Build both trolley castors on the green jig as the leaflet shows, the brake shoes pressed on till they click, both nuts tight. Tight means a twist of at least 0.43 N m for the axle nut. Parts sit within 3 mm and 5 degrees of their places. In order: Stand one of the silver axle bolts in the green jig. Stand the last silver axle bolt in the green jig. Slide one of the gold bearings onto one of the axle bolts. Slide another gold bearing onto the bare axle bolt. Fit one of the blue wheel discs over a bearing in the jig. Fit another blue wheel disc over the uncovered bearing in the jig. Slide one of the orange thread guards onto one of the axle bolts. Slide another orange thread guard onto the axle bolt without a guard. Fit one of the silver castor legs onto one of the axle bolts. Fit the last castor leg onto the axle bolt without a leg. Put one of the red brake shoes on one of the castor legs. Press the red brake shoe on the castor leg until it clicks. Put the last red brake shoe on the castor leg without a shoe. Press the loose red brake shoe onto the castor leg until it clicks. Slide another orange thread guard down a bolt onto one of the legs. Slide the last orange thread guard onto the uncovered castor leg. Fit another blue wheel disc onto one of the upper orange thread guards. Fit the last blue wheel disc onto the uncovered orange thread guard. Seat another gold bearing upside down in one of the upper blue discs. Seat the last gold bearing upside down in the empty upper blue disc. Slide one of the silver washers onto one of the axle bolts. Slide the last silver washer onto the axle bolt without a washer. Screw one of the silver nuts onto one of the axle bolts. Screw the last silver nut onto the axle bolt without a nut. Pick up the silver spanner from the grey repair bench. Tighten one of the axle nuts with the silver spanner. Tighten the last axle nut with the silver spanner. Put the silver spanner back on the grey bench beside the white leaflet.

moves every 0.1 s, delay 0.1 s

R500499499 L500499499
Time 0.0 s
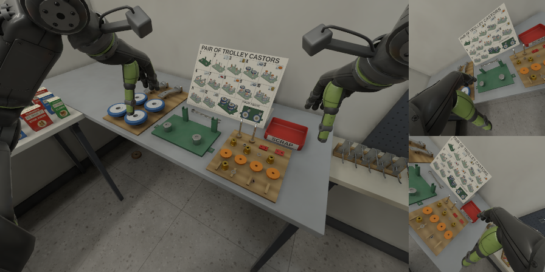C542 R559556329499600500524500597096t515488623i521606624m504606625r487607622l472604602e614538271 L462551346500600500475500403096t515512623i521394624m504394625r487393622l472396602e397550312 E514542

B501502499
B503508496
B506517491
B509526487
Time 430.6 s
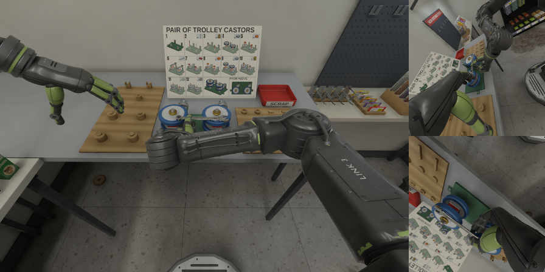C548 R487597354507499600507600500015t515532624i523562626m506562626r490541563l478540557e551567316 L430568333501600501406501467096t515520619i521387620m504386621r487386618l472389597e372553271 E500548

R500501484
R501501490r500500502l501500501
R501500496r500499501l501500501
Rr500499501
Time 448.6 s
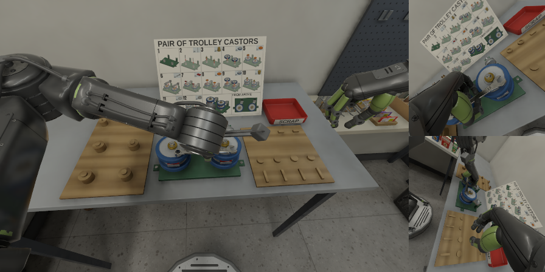C548 R579569327500600499406500535015t515532624i524561626m506562626r490540566l478539560e629547258 L500595326499600501505501400002t518466606i519442609m507456567r490459560l478460555e426539315 E500548

L499487499i501507496m500499498e501490498
L500485499t500495498m500499497r500499498l500499498
L499485499
L499488499m500500498r500499498l500499498
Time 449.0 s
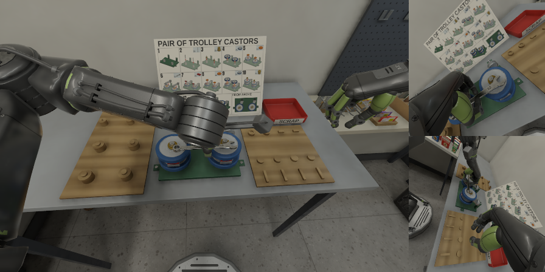C548 R579569326500600499406500535015t515532624i524561626m506562626r490540566l478539560e629547258 L500590326499600501505501400002t518466606i518443609m507455565r490458558l478459553e426535314 E500548

L499490500
L499494500
L499497499
hold
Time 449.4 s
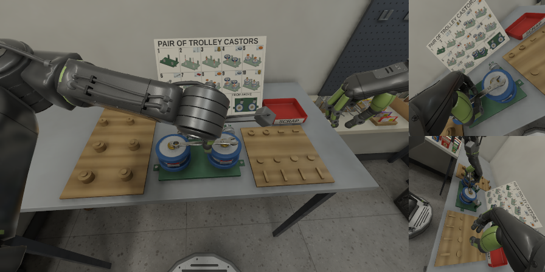C548 R579569327500600499406500535015t515532624i524561626m506562626r490540566l478539560e629547258 L500587326499600501505501400002t518466606i518443609m507455563r490457557l478458551e426533314 E500548

hold
L499490499
L498483503
L496488517500501500500
L495500532
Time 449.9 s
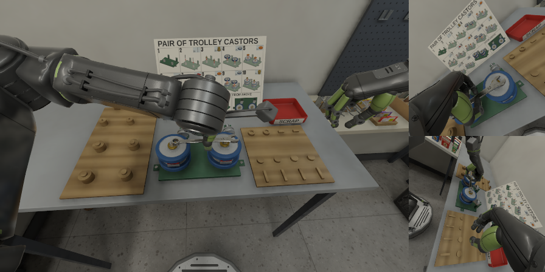C548 R579569327499600499406500535015t515532624i524561626m506562626r490540566l478539560e629547258 L500583327499600501505501400002t518466606i518443609m507455563r490457557l478458551e425532313 E500548

L494509541500501500500e492508500
L493513545501502500500
L493514545501502500500
L493515544501502500500
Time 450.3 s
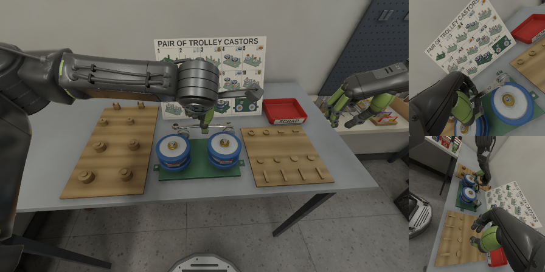C548 R579569327500600500406500535015t515532624i524561626m506562626r490540566l478539560e629547258 L498586343498600500503500400002t518466606i518443609m507455563r490457557l478458551e422535313 E500548

L493515544
L493517544501501500500e504512503
L494522541501502500500e508513504
L494527538e509516504
